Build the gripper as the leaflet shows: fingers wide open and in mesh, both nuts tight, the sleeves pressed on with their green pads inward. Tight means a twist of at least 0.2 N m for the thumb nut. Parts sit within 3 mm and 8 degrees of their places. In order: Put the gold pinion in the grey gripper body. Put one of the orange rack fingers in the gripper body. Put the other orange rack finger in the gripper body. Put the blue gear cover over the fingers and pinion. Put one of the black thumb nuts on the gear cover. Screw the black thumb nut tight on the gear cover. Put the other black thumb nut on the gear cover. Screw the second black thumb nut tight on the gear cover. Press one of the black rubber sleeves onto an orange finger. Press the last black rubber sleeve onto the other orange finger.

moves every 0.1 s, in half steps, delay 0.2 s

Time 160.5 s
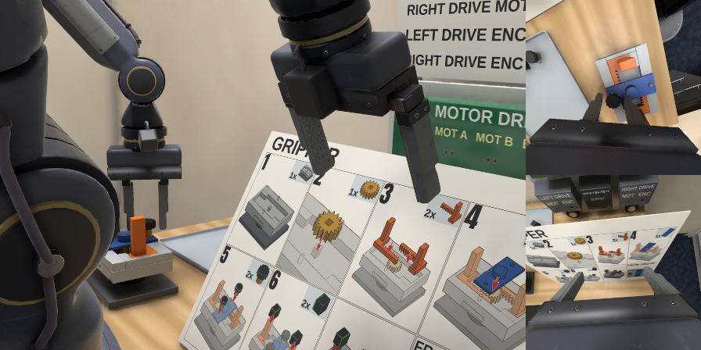C512 R526527373533591526562500421110e463445299 L455570470500600499403500477039e404453462

L499500498501434502500
L500498500500434500500
L498498501500436500500
L497498499500436500500
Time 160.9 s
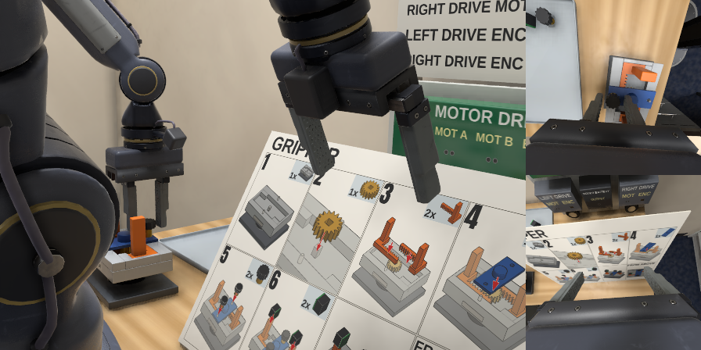C512 R526527373533591526562500421110e463445299 L455570469500600499423499436039e406452460

L497500499500434500500
L499500498500434500500
L499500498500434500500
L499498498500434500500
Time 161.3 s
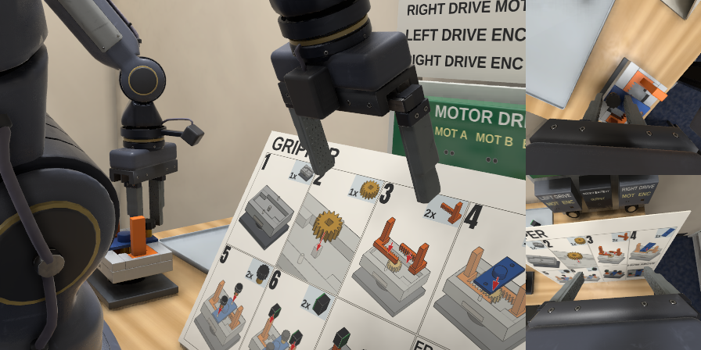C512 R526527373533591526562500421110e463445299 L455570470501600499460499408039e408450458

L497498499501436502500
L497498499501434502500
L499498498500436500500
L499500498500446500500
